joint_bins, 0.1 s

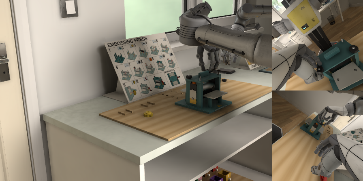R joints 80 77 -70 99 129 -67 -53, 616 -300 901, 0 0 -100, 7 100 0, 39, tips 14 23 134, 26 78 135, 7 78 135, -11 43 71. L joints 97 20 -70 64 131 -110 -106, 586 -49 915, 0 0 -100, 100 2 0, 22, tips 15 -31 134, 26 -69 135, 6 -69 135, -11 -44 70. Torso joints 554. Base. Camera -283 1229 1281, 69 -67 -29, -70 -71 -3

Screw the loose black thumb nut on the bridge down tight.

125 119 130 112 130 115 108 97 128 128 128 128 128 128 128 128 128 128 128 128 130 134 131 132 132 129 136 70 128 128 128 128 128 128 128 128 128 128 128 128 128 128 128 128
